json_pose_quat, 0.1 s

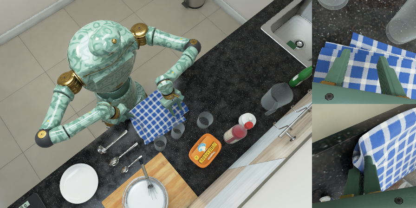R 433 -91 27, 31 50 -81, -9 86 50, 4. L 582 119 68, 56 -1 -83, -1 -100 0, 43. Camera 807 -209 1280, -26 21 -94, 64 77 -1
{"right": {"position": [0.433, -0.091, 0.027], "rotation": [0.163, -0.001, 0.951, 0.263], "gripper": 0.004}, "left": {"position": [0.582, 0.119, 0.068], "rotation": [0.002, 0.955, -0.006, 0.295], "gripper": 0.043}}

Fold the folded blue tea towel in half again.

{"right": {"rotation": [0.163, -0.001, 0.951, 0.265], "gripper": 0.000}, "left": {"position": [0.583, 0.063, 0.065], "rotation": [-0.002, 0.960, -0.005, 0.281]}}
